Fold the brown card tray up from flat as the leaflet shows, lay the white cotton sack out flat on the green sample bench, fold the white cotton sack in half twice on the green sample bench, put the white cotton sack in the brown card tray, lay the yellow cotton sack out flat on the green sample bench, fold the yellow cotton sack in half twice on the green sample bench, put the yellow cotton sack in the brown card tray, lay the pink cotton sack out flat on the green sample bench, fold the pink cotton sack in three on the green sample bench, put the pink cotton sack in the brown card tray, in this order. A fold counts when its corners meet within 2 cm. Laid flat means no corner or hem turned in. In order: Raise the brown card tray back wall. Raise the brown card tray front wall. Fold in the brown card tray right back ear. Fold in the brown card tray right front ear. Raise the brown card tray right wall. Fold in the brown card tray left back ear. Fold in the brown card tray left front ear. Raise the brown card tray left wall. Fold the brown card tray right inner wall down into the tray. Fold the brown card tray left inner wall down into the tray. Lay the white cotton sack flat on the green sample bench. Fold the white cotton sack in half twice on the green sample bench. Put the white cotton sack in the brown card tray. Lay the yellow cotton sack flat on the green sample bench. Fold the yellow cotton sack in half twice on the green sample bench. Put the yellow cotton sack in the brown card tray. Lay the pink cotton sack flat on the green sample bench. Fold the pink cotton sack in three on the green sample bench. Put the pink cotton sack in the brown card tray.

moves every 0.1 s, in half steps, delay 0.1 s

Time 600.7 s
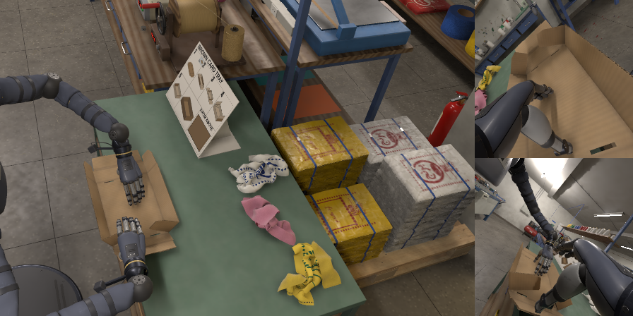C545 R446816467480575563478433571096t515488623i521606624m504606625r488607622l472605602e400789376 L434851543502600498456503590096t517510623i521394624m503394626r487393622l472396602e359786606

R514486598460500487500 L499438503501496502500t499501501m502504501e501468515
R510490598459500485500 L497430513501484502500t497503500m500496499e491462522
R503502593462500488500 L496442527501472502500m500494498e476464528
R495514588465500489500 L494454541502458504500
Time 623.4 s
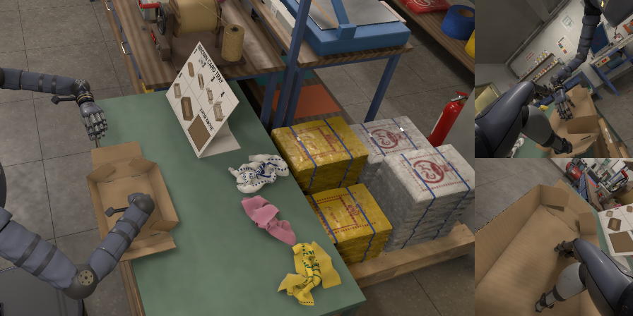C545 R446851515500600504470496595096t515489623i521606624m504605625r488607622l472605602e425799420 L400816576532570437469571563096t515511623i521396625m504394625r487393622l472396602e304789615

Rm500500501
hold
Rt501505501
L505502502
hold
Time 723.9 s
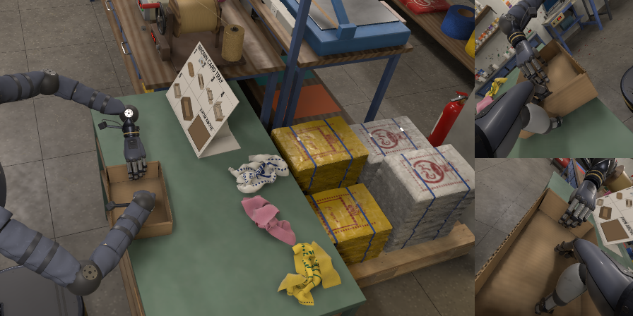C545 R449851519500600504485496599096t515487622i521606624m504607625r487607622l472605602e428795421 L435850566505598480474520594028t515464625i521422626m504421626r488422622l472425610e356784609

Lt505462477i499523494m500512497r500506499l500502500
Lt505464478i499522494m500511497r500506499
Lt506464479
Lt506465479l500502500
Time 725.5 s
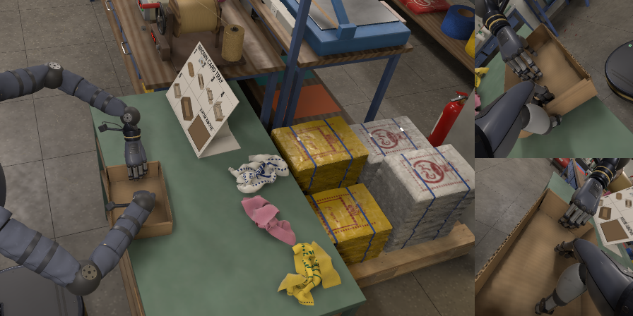C545 R449851519500600504485496599096t515487622i521606624m504607626r487607622l472605602e428795421 L435849565498600509474491596019t516462624i521428624m504427623r488428621l472428610e363775608

L505512504520498508500t505461476i500516497m500507499
L505512504505500504500
L504510507488500499500
Rm499501500 L503510510475500495500
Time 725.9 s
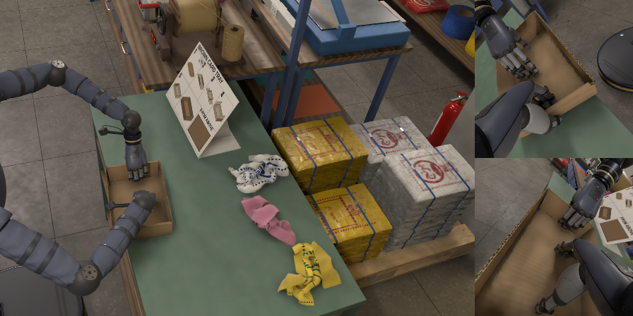C545 R449851519500600504485496599096t515487622i521606624m504607626r487607622l472605602e428795421 L435849565494598521474478594017t516462624i521430623m504429623r488430620l472428610e367771607

L503510510470500493500
L504510507469500491500
Rm499501501 L503508505469500491500t505465479i499516496r500504499
L504508503469500491500
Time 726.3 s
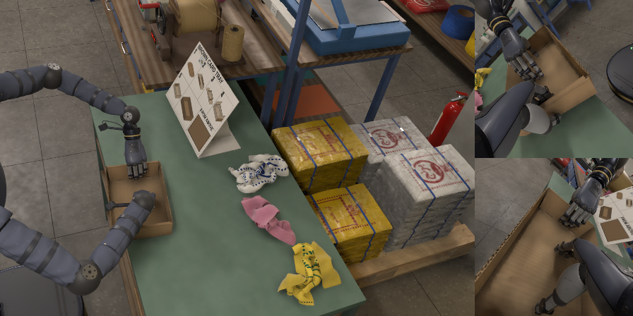C545 R449851519500600503485497599096t515486622i521606624m504606625r487607622l472605602e428795421 L435849566500600499473501596014t516458622i521429624m504428624r488428621l472428610e360778609

L504506500474500493500t505469481i499517495m500507498r500505499
Rt500506501 L507504496482500496500t505470482r500505499
Rm499501502 L508504494490500498500t505472483i500516496r500505499
Lr500505499
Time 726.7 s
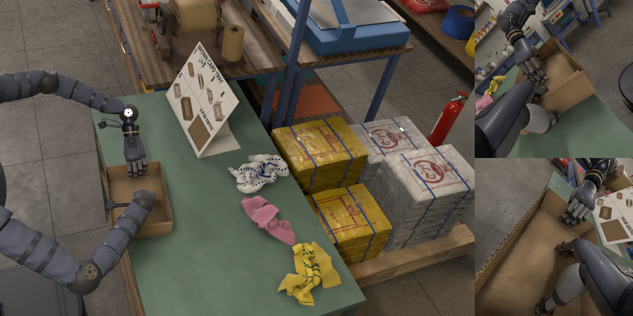C545 R449851519500600503485497599096t515486622i521606624m504606625r487607622l472605602e428795421 L435850567505598482473519594008t516454621i521432624m504430624r488430621l472428610e356783609

Rt500507502 Li500513496m500503499r500503500
Lr500501500
Li499512496r500499500
hold
Rt500507501m499503501 Lt505473484r500501499
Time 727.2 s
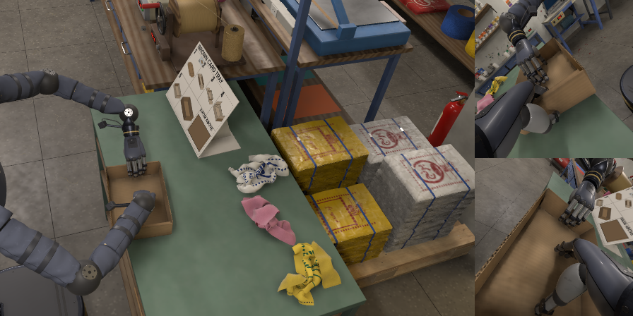C545 R449851519500600504485496599096t515485622i521606624m504605625r487607622l472605602e428796421 L435850567505598481473520594006t516454621i521434624m504432623r488431621l472428610e356784609

L508502489500502500500m500503499r500501500
L508502489505502502500r500502500
Rm499503501 L508500489514500506500e514478502
L509502487524500508500r500501500e523466502
L510502484531500509500t505470483i500516495m500506498r500504499l500502500
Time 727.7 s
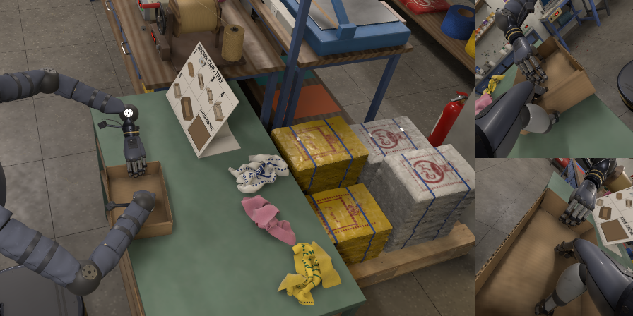C545 R449851519500600504485496599096t515486621i521606624m504606625r487607622l472605602e428795421 L435850567503599487473514595006t516454621i521434624m504432623r488431621l472428610e357781609

L510504484534502510500
L510504484533502512500m500505499r500504499l500502500
Rt499506501 L511504486530500510500t505468481r500504500l500503499
L509506487521500505500
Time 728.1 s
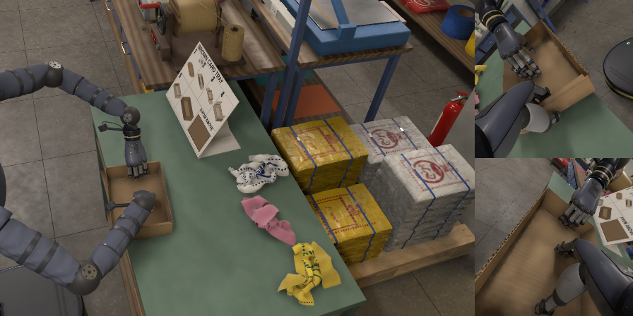C545 R449851519500600504485496599096t515486621i521606624m504607625r487607622l472605602e428795421 L435850567498600509473491596004t516454622i521436623m504435623r488434620l472429610e364774608

L507506492500500500500l500503500
L506506495480502497500l500501500
L505506497468502494500t505466479r500501500
L505506497464500491500l500498500
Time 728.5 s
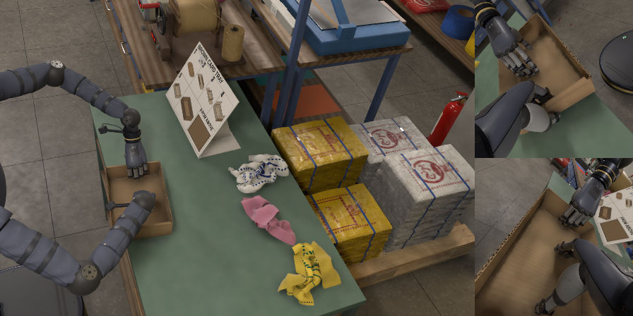C545 R449851519500600504485496599096t515486621i521606624m504607625r487607622l472605602e428795421 L435850567496599515473485595004t516455622i522437623m504435623r488436621l473433609e364773608

L505506497463500490500t505467480
L504506495463500490500l500499500
L506506495470500493500l500501500e485526497
L507504492479502495500r500503498l500502500
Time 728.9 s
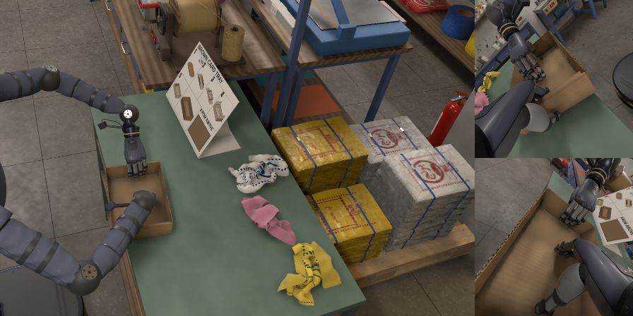C545 R449851519500600504485496599096t515486621i521606624m504607625r487607622l472605602e428795421 L435850567503599489473511596004t516454622i522436624m504434623r488434621l473431609e357781610

L508504489487502497500t505469481
L508502489r501505498
Rm498502501 Lr501506498
Lt505470482
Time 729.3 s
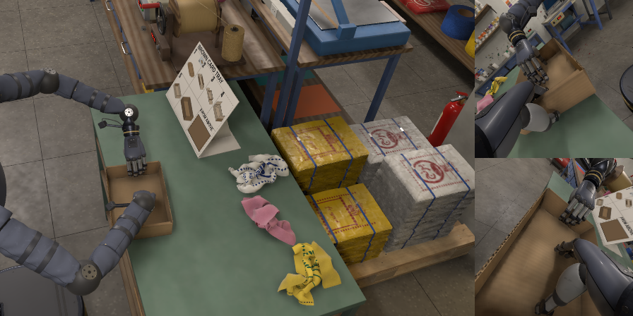C545 R449851519500600504485496599096t515486621i521606624m504607625r487607622l472605602e428795421 L435850567505598481473520594004t516454622i522436624m504434624r488434621l473431609e356783609

L508502489497500499500
hold
Lr500506498l501501500
Lt504470482m500503499
hold
Lr501507498l500502500
hold
hold
hold
Lr500507497
Lt504471483
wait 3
Lr501507497
hold
Li499513495
Li499513496
Lt504471484
hold
Lm500503500
Ll501501499
Lt503475487i499510496m500501500
L508504494t502480490i499508497m500499500r500506498
L506504495t502483492i499506498
Lt502485493i500505498m500499500r501505498
Lt502486494i500504499m501501499r501505498l500501500
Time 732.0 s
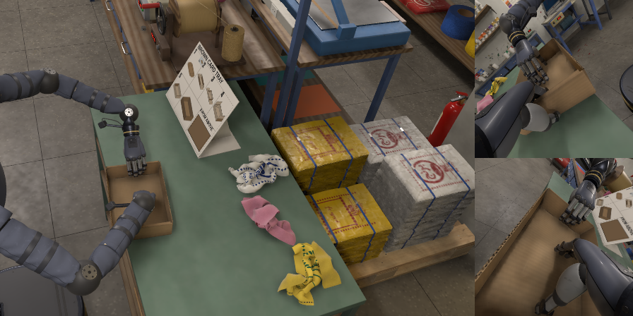C545 R449851519500600504485496599096t515486621i521606624m504607625r487607622l472605602e428795421 L435850567505598481474520594005t516455622i521435624m504433624r488434620l473431609e356783609

Lt502487495i500503499
Lr500504498
Li500502500
R499532498
R499520498m499501501 Lm500499500r500503499
R500504500 Lt501487494
R500480504496498502500t501505501 Li500502499
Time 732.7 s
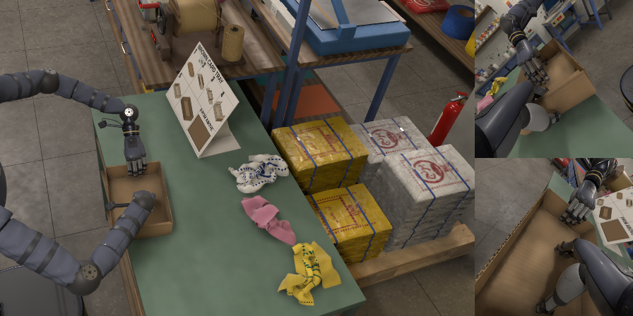C545 R449851519499600503485497599096t514489622i521606624m503607625r487607622l472605602e428795421 L435850567505598480474520594006t516455623i521435625m505433624r488434620l473432609e356783609

R505450513496496500500t501501501 L504504495t501488495l499501500
R513422525497492499500t501497501m501499500 Li500507498m500503499
R516414537497488499500t500496500m501499499 Lt500491497i500509498m500504499
R521418550496486500500
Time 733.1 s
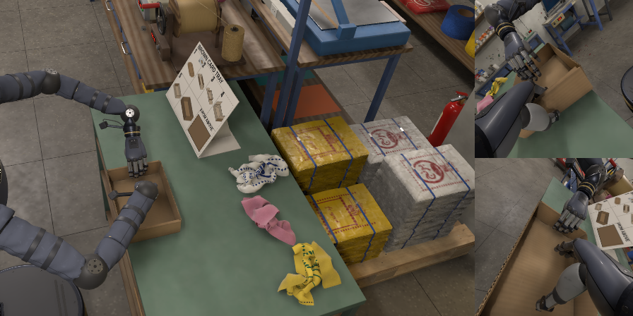C545 R451839522499600501480499598096t515489623i521606624m503607626r487607622l472605602e431791423 L435850566505598480474521594005t516452622i521432625m504433624r488434620l473432609e356783609

R530430563496484500500 Lt500490496
R539446577496484500500 Lt500489496
R537462578495486498500
R531474565496488497500
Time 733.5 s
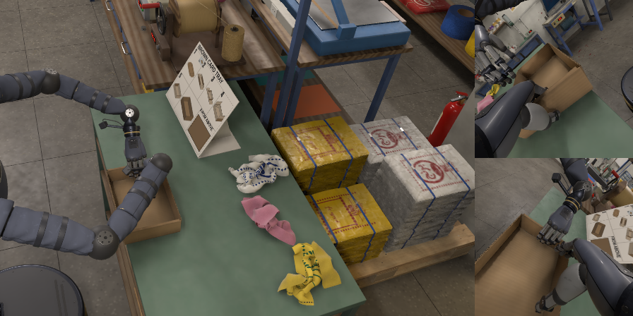C545 R458825537499600498469502595096t515488623i521606624m504607625r487607622l472605602e436783441 L435850566505598480474521594005t516452622i521433625m504433624r488434620l472432609e356783609

R521484541499492498500 Li499509498m500504499
R508494516
hold
hold
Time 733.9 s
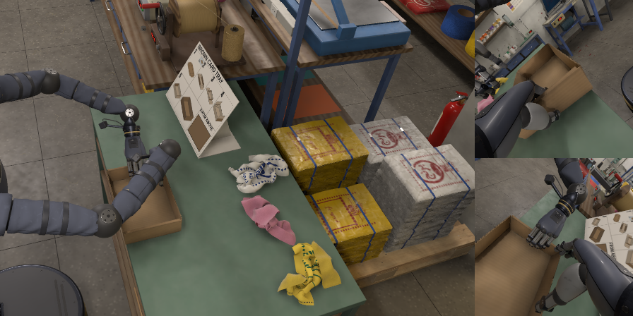C545 R461822544500600496464503593096t515488623i521606624m504607625r487607622l472605602e436778455 L435850567505598480474521594005t516452623i521433625m504433624r488434620l472432609e356783609

R502502499
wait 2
R500500500
hold
R500502504500498500500 Lt499488495m500505498
R499508516500494500500
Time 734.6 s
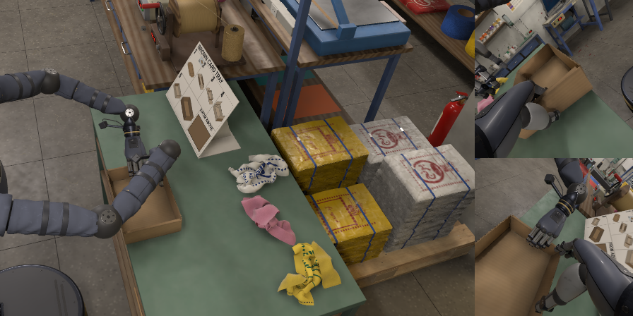C545 R461822544500600497465503593096t515488623i521606624m504607625r487607622l472605602e436778455 L435850567505598480474521594005t516452623i521433625m504433624r488434620l472432609e356783609

R498516530500492500500
R496524545500488500500
R496530549500486500500
R495532543500488500500e477486565
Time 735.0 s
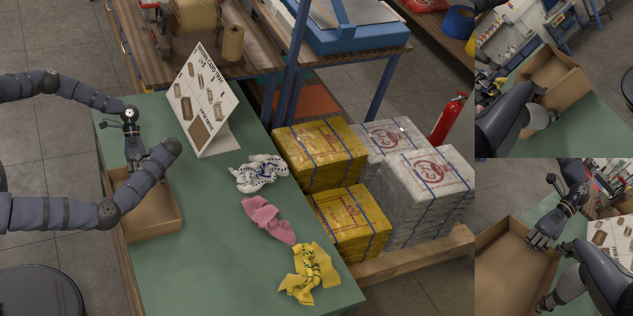C545 R461825550500600497459503591096t515488623i521606624m504607625r487607622l472605602e434778463 L435850567505598480474521594004t516452623i521433625m504434624r488434620l472432609e356783609

R497532529500492500500e482486548
R501532511e491494527
R501532502e496500509
R502528499e497502504
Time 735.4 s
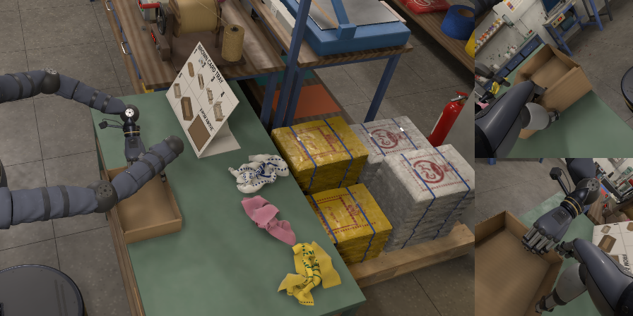C545 R460832556500600497453503588096t515488623i521606624m504607625r487607622l472605602e430775475 L435850567505598480474521594004t516452623i521433625m504433624r488434620l472432609e356783609

R502520499e498502501
R502522495e498504501
R502522495496498497500m500499501e499504503
Rm500498502
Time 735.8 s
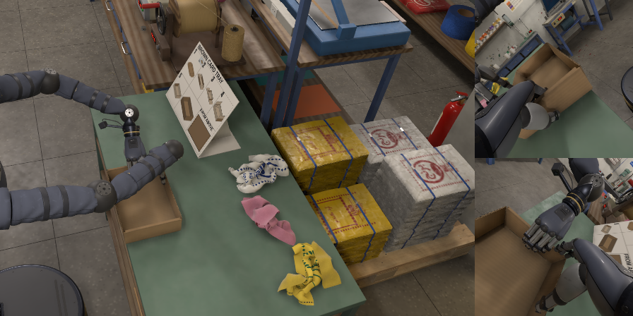C545 R460835556500600499453501588096t515488623i521606624m504608624r487607622l472605602e430775475 L435850567506598480474521594004t516452623i521433625m504434624r488434620l472432609e356783609

Rm500497502
hold
Rm500496503
Rm500495503
hold
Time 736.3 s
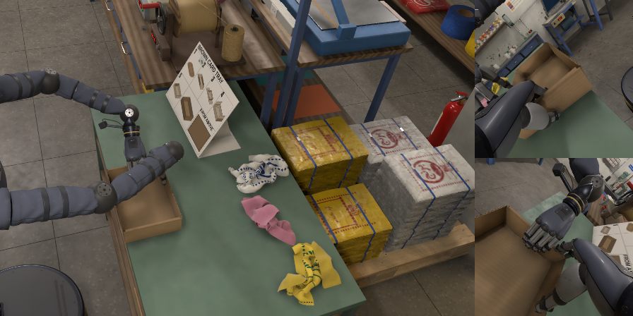C545 R460835556500600500452500588096t515488623i521606624m504609624r487607622l472605602e430775474 L435850567506598480474521594004t516453623i521433625m504434624r488435620l472432609e356783609

Rm500494503
hold
hold
Rm499495502
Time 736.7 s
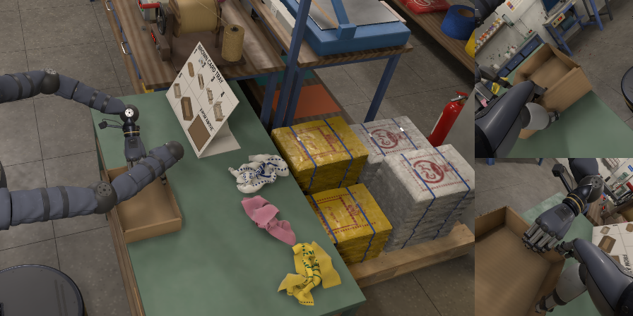C545 R460834557500600500452500588096t515488623i521606624m504607625r487607622l472605602e430775474 L435850567506598480474521594004t516453623i520433625m504434624r488435620l472432609e356783609

Rm499495502
hold
Rm499494502
Lm500506498
hold
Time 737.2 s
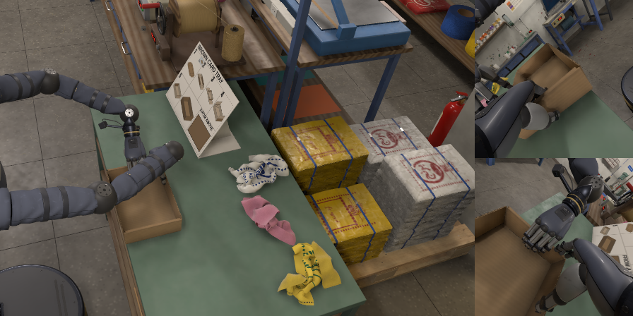C545 R460834557500600501452500588096t515488623i521606624m504607625r487607622l472605602e430775474 L435850566506598480474521594004t516453623i520433625m504434624r488435620l472432609e356783609

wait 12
Lt499488495m501506497
hold
Rm499494502
hold
hold
R503518496
R503508496
R502492495492502497500
R503468489493508499500e520476474 L501502502503500501500
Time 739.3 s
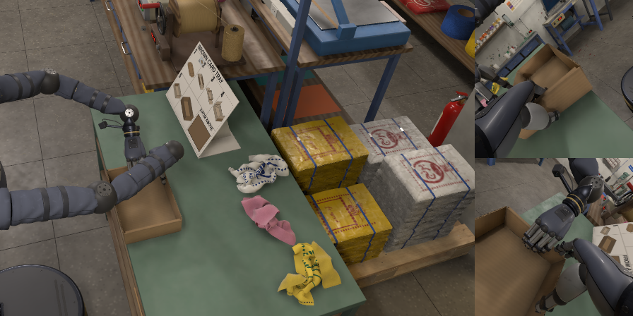C545 R460834556500600500452500588096t515488623i521606624m504606626r487607622l472605602e430775474 L435850566505598480474521594004t515453623i520433625m505434624r488435620l472432609e356783609

R508444480496516500500 L500502504505500502500
R510432461497530499500m501503499 L499502507510500502500
R512434444497542499500m501505498 L497500515515498503500
R512446440500546500500 L490500534516498505500
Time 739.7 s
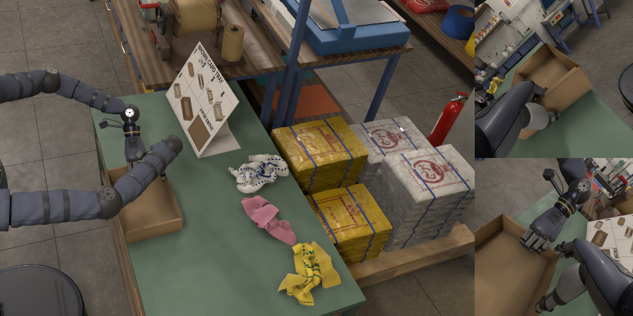C545 R462824552501600497464503593096t515488623i521606624m503602627r487607622l472605602e436770463 L435850567504598483474517595004t516452623i520433625m505434623r488435620l472432609e357782610

R510460441501546502500 L482502556513500504500
R508468444503544501500m500501500 L476502577513500503500e480480517
R509474448503542501500 L471502589513500503500e476478519
R509476448501542502500 L470502591513500503500e480482517
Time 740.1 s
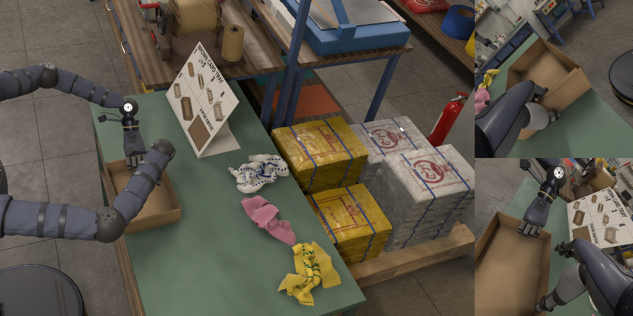C545 R464814539500600498497502600096t515488623i521606624m504606625r487607622l472605602e441765441 L432850578501600494473506596004t515453623i520433625m505434623r488436620l472432609e354778613

R509478446501542502500 L472502591513500504500
R509478448502542499500 L472502591513500504500
R509480453502540499500 L472502591511500503500
R507484465501538502500e496482466 L471502589511500503500
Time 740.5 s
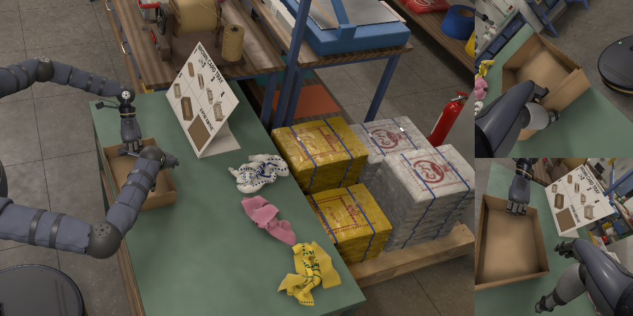C545 R466809527500600499529501596096t515488623i521606624m504606625r487607622l472605602e441760427 L425849598499600503473497596005t515453623i520433625m505435623r488436619l472432609e349775616

R504490478501534502500e498484483 L472504586511500503500
R504494487498532501500e499484489 L474504585510500502500
R504496491498532501500e500490496 L474502585510500502500t500486494i501509498
R505494493500532500500 L474502585508500503500
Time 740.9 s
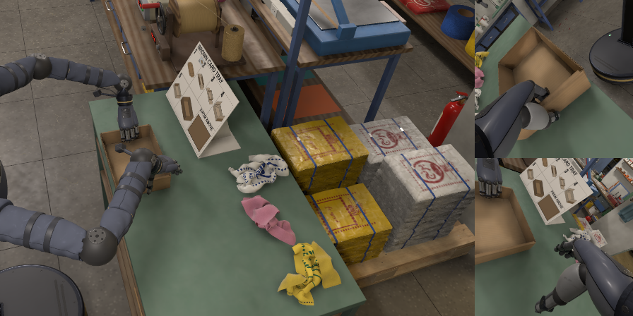C545 R467806521499600500553500585096t515488623i521606624m504606625r487607622l472605602e440756421 L419849617497599510473490596005t515454623i520433625m505435623r488436619l472432609e347773617

R504494491499530498500 L473504583508500503500e513492498
R504494491497530499500 L474504581511500503500
R503496492498530501500 L476502580511500503500
R504498494500524500500 L480504566508500503500
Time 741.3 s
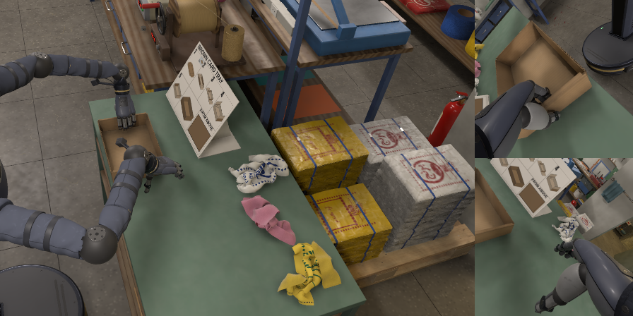C545 R468805519499600500572501570096t515488623i521606624m504606625r487607622l472605602e441755421 L414849635495599516473484595005t515454624i522434625m505435623r488436619l472432609e348772617

R503498496500518500500 L484504548
L493502526
L498504510503500501500
hold
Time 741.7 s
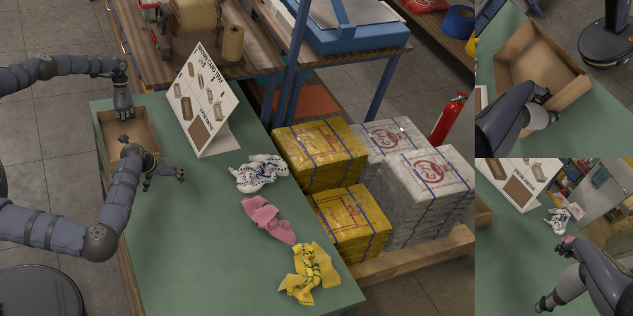C545 R468805518499600500581501559096t515488623i521606624m504606625r487607622l472605602e441755422 L410849645494598518473481594005t515454624i522434625m505435622r488436619l472432609e352773615

hold
R501500502
hold
R496498502
R496496500
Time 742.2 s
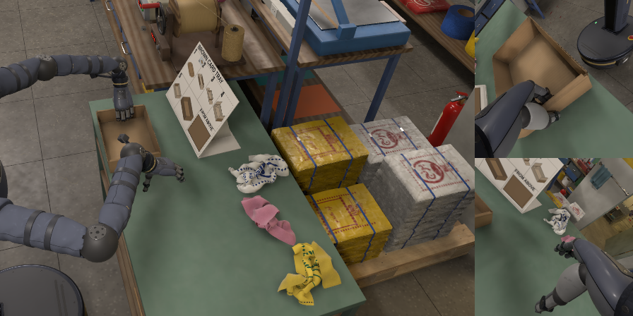C545 R468805518499600500580501559096t515488623i521606624m504606625r487607622l472605602e441755422 L410849645494598519473480594005t515454624i522434625m505435622r488436619l472432609e352773615

R498498501
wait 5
Lt501485493i499507498
hold
L500500500500500500500
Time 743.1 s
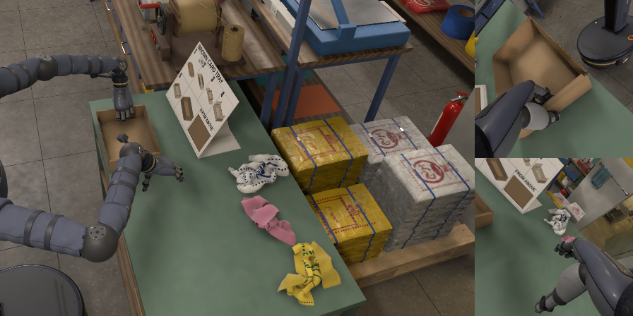C545 R468804518499600500580501559096t515488623i521606624m504606625r487607622l472605602e441755422 L410849645494598519473480594005t515454624i521434625m505435622r488436619l472432609e352773615

hold
hold
hold
Lt501487495i500506499m500503499
L503502501t500495499i500502500m500501500r500501500
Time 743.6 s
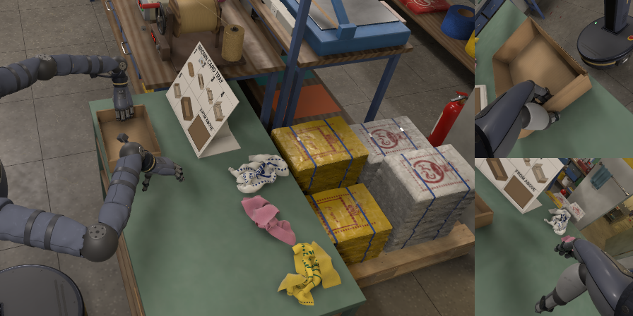C545 R468804518499600500580501560096t515488623i521606624m504606625r487607622l472605602e441755422 L410849645494598519473480594005t515455624i521434625m505435622r488436619l472432609e352773615

Lt500501500i500499500m500499500r500499500l500499500
Lt500502500i500498500m500498500r500498500l500498500
Lt500503499i500497500m500497500r500496500l500496500
Lt500504500i500496500m500496500r500495500l500495500
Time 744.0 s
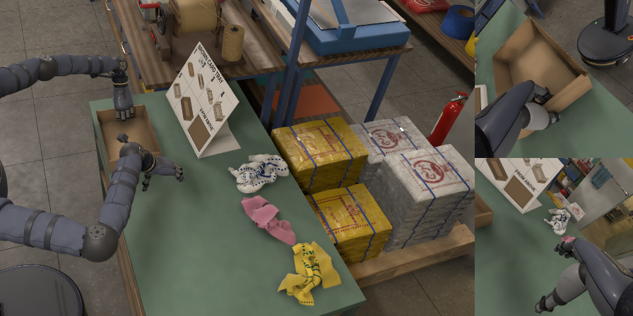C545 R468804518499600500580501560096t515488623i521606624m504606625r487607622l472605602e441755422 L410849645494598519473480594008t515456624i521433625m505434623r488436619l473432609e353773615

Lt499520500i500487500m500487501r500487501l500489500
Lt499526501i500478500m500482502r500484502l500488501
Lt500522500i499476499m499487502l500493500
R500500500 Lt500512500i499478499m499495501r500496501l500498500
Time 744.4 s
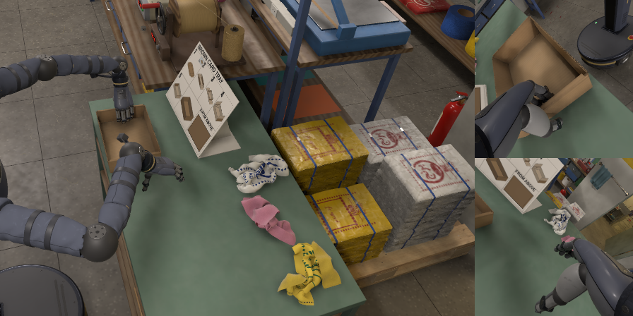C545 R468804518499600500580501559096t515488623i521606624m504606625r487607622l472605602e441755422 L410849646494598519473480594035t515473624i521425625m505421624r488423621l473420609e353773615

Li500482499m499500501r500502500
Lt500502500m500501500
Lm500503500
L502506499m500504500
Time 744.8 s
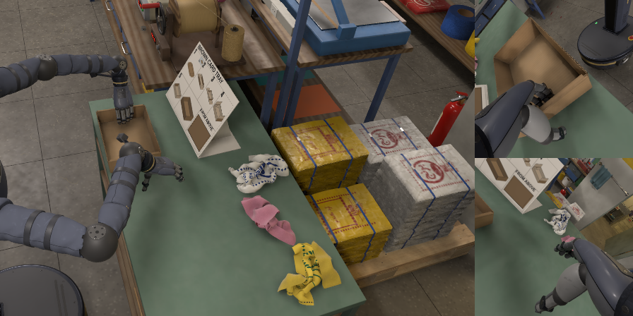C545 R468804518499600500580501560096t515488623i521606624m504606625r487607622l472605602e441755422 L410848646494598519473480594057t515485624i520411624m504416625r488419621l473418609e353772615

L504504498i500494500
L502496499i500496500
L501480497i500499500
L500446500499496498500i500506501
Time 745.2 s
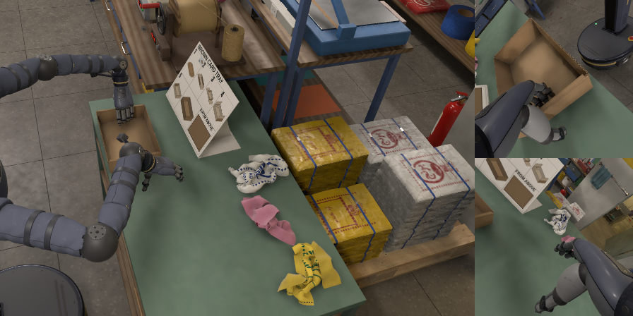C545 R468804518499600500580501559096t515488623i521606624m504606625r487607622l472605602e441755422 L411848645494598519473480594059t515485624i521403625m504420625r488420621l473418609e353772615

L500416500496492497500i500512501
L503408487496484497500i500513501
L510414470495476498500i500511500
L520432447495464498500e446466518
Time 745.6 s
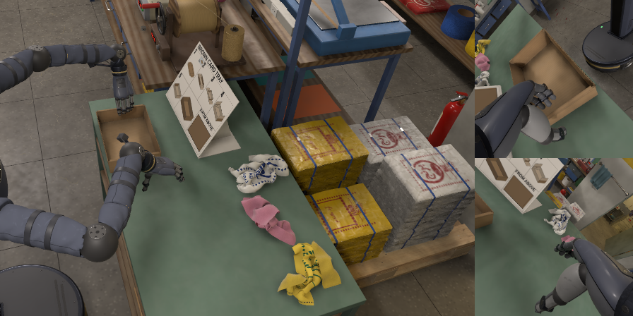C545 R468804518499600500580501559096t515488623i521606624m504606625r487607622l472605602e441755422 L411833644494598517467482593053t515485624i521414626m504420625r488420621l473418609e345765620

L527448426494452496500e442468518
L526454415493448495500e440476515
L525454413493448495500
L530456413493448495500
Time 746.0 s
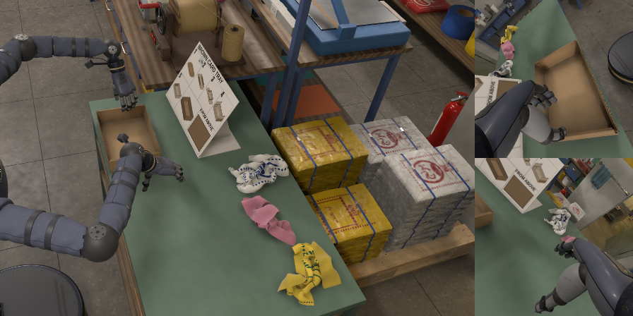C545 R468804518499600500580501559096t515488623i521606624m504606625r487607622l472605602e441755422 L415821632492599512443486581050t515485624i521420625m504420625r488420621l473418609e333759624

L533460411493446495500
L537468409495448494500
L540476406497450495500
L543480404497450495500
